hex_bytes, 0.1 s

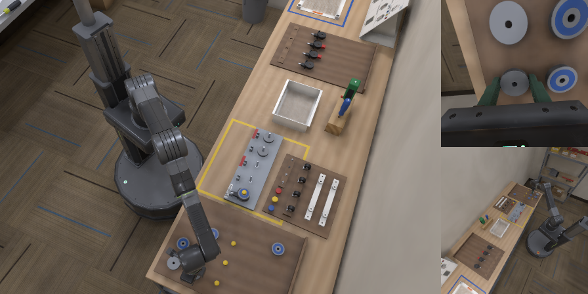R -93 1388 265, 0 100 0, 40 0 92, 51. Base. Camera 2189, 0 86 50, 100 0 0

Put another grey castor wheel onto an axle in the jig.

800800800800800800AC6800800800
